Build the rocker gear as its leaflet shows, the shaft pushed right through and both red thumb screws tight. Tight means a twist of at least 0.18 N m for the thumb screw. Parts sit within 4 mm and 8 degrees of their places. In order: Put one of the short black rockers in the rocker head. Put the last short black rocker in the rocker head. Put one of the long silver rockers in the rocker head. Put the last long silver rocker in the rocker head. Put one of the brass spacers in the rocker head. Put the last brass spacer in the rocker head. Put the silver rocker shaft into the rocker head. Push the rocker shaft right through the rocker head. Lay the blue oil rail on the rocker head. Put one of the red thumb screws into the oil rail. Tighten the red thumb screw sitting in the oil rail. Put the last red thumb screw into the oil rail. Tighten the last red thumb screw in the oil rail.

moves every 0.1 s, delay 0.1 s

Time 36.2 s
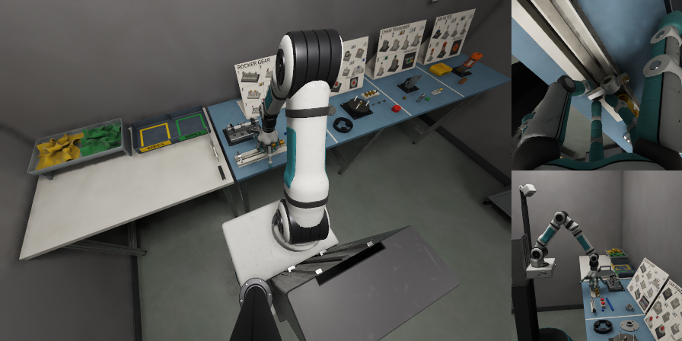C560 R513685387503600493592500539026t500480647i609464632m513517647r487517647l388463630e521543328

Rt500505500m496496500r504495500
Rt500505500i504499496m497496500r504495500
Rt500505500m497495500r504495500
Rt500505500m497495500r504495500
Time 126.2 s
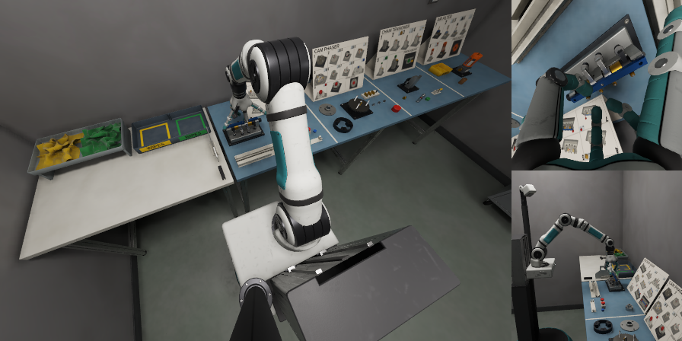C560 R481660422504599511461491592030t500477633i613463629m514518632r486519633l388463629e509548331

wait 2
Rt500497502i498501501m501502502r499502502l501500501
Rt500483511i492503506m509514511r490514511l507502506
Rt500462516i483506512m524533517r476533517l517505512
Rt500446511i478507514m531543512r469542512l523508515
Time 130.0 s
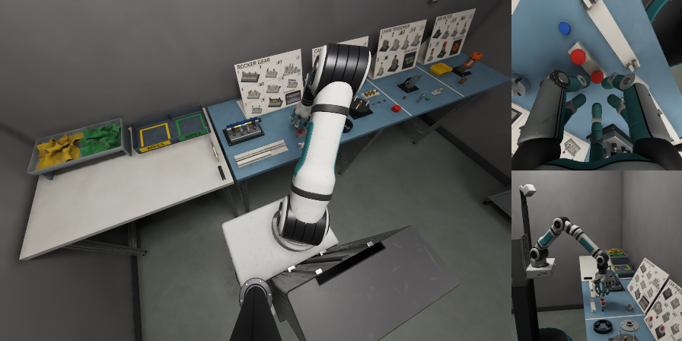C560 R559674421500600500405500468038t500471646i524492646m515521646r485521646l476492646e542553339

R499499499
hold
hold
R502502498
R504506498
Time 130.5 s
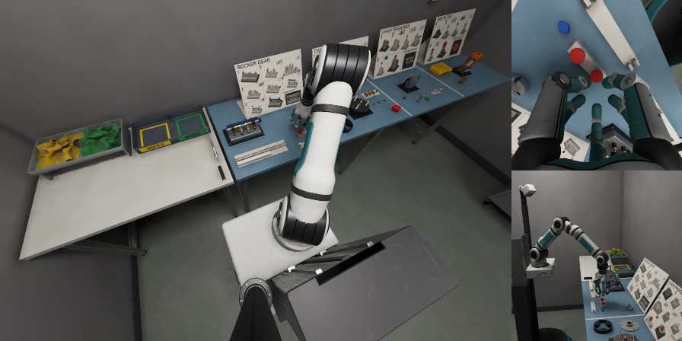C560 R559674421500600500405500468040t500472647i526492646m516523646r484523647l474491646e541553339

R507512497500501500500
R508516497500502500500
R505519497
R502518499
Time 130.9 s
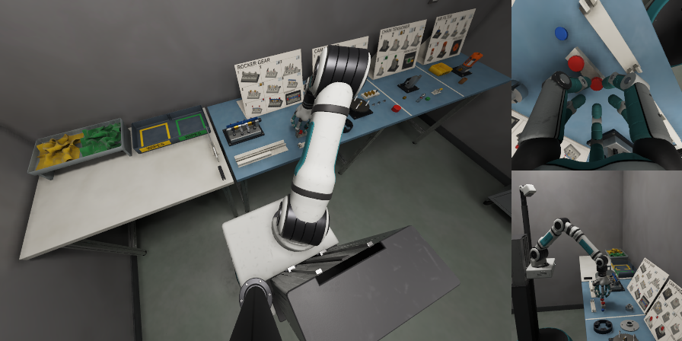C560 R561679420500600500405500470040t500472647i526492646m516523646r484523647l474491646e543555340

R500512499
R500507499
hold
R500500499
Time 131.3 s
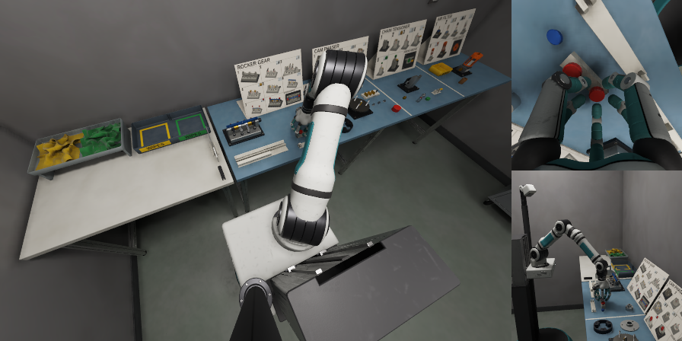C560 R562685420500600500405500470040t500472647i526492646m516523646r484523647l474491646e544558343

hold
hold
Rt500504500i497501500m499498500r502497500l503501500
Rt500505500i496501500m498496500r503496500l504501500
Rt500505500i496501500r503496500l504501500
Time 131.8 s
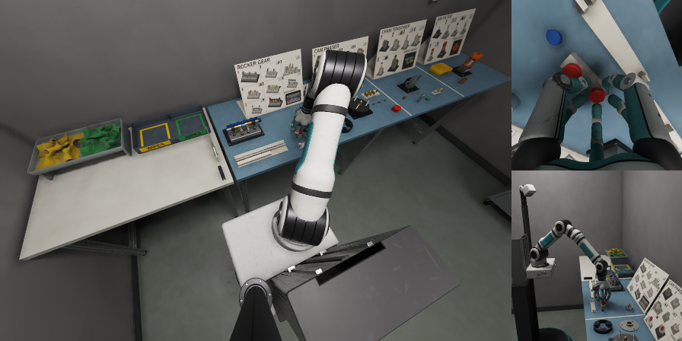C560 R562685420500600500405500470037t500474647i525492646m516522646r484522647l475492646e544558343

Rt500505500i495501500m497496500r503496500l504502500
Rt500505500i496501500m497496500r503496500l504502500
Rt500505500i495502500m497496500r503496500l504502500
Rt500505500i495502500m497496500r503495500l505501500
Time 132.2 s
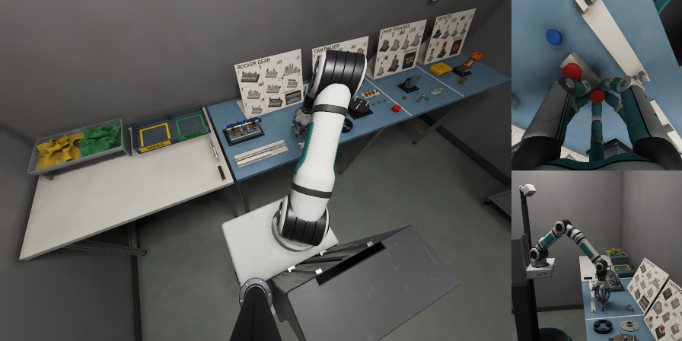C560 R562685420500600500405500470026t500480647i520493647m513517647r488517647l480494647e544558343

Rt500500499i495502500m497496500r500499500l505501500
Rt500502499i498501499m499499499r501498499l501500500
Rt500508496i491503495m494492495r507491494l508503495
Rt500515493i483506489m490486490r512484489l517505490
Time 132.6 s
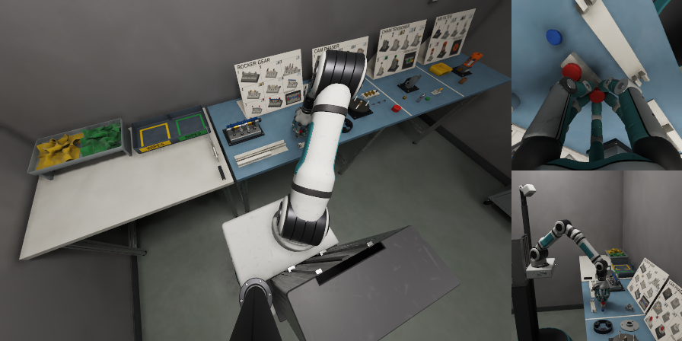C560 R562685420500600500405500470023t500481647i518494647m512516647r488516648l481494647e544558343

Rt500518490i477507485m486481486r515479485l522507486
Ri478507486
Rt500516491
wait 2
R500496499
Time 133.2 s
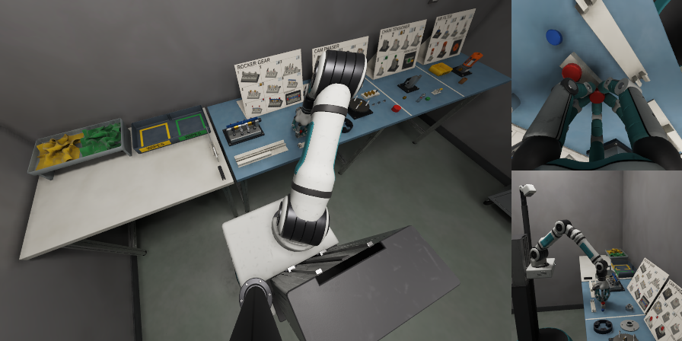C560 R562685420500600500405500470020t500483647i517495646m511515646r489515647l483495646e544558343

R500493499
R500487499
R499481499
R494477499500498500500
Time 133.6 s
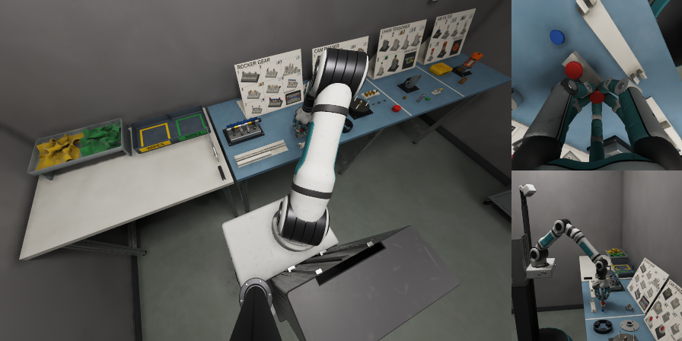C560 R562681420500600500405500470020t500483647i517495646m511515646r489515647l483495646e543557342

R486475498500495500500
R474472498500490500500
R464470498500485500500
R458470498500483500500
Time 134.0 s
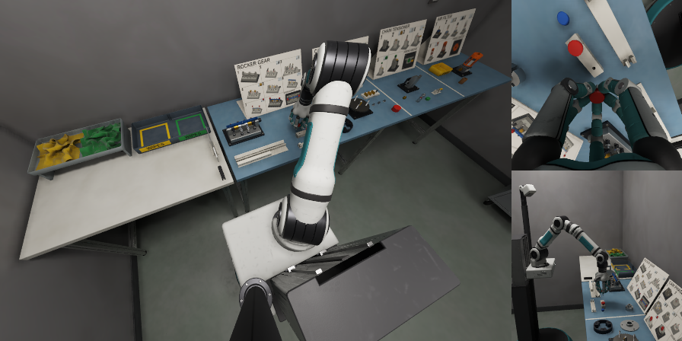C560 R551669420500600500410500457020t500483647i517495646m511515646r489515647l483495646e538550336

R456471498500482500500
R455476498500481501500i479507487m487482487l520508487
R453482498499480501500
R451489498499480500500
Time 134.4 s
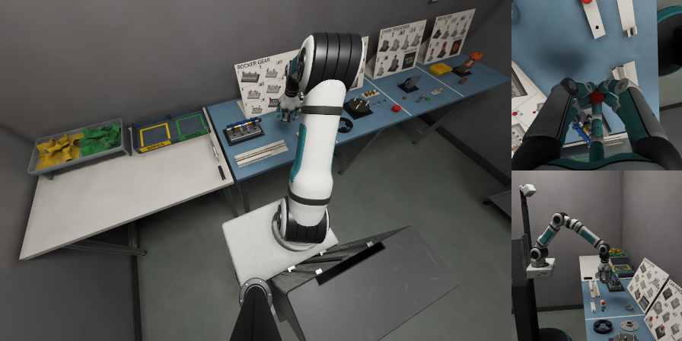C560 R535660419500600500423500436020t500483646i517495646m511515646r489515647l483495646e532546332

R449494498500479500500
R449497498500479501500
R449497498500479501500
R448497498500479501500
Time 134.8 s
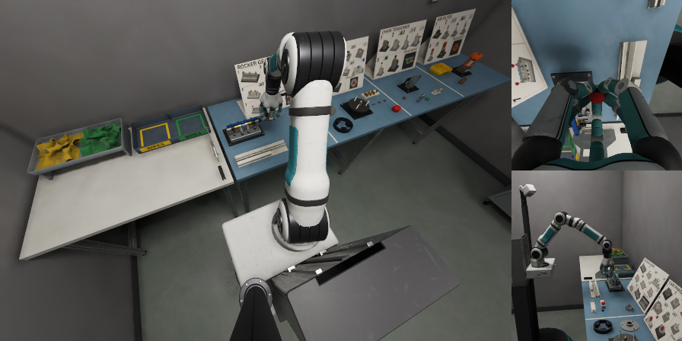C560 R513657419500600500446500416020t500483646i517495646m511515646r489515647l483495646e524545330

R448497498500478501500
R449498498500478500500
R449498498500479500500
R449498498500479501500
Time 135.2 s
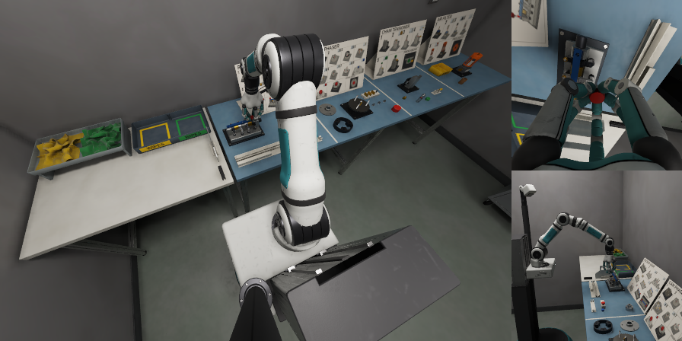C560 R487656418501600500480500402020t500483646i517495646m511515646r489515647l483495646e513547331

R451499498500480501500
R456501498501482501500
R462504498500484501500
R470506498500487501500
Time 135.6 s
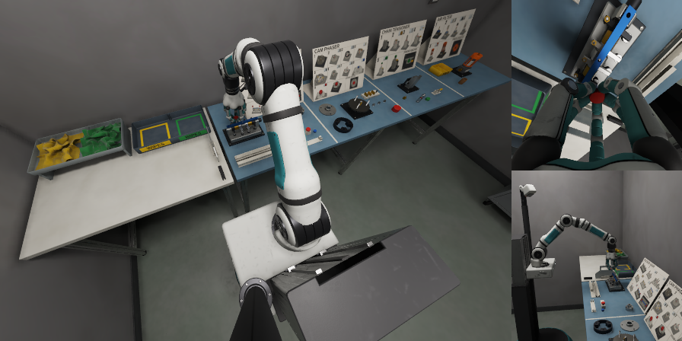C560 R470657417500600500505500400020t500483646i517495646m511515646r489515647l483495646e506550332

R477508499500490500500
R485506499500493500500
R492505499500496501500
R498501500
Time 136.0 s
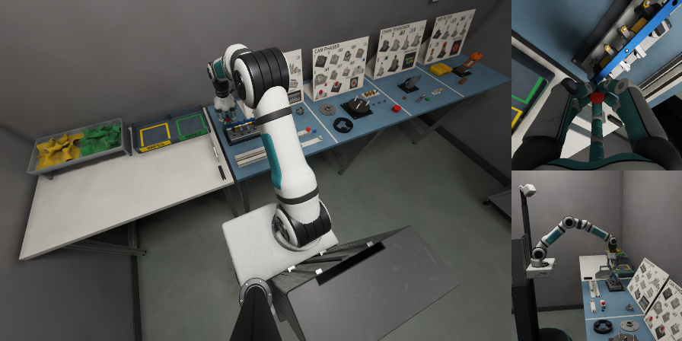C560 R460661417500600500519500402020t500483646i517494646m511515646r489515647l483495646e501554334

hold
R501499499
Rr513479485l521508486
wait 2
R502499500
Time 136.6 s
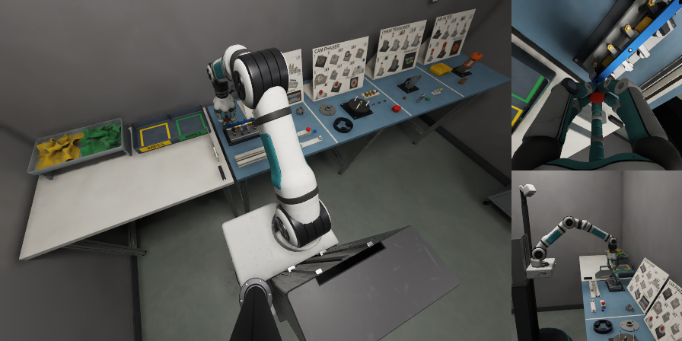C560 R460661417500600500519500402020t500483646i517495646m511515646r489515647l483495646e501554334

R503499500
hold
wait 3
R501500500
R501502500
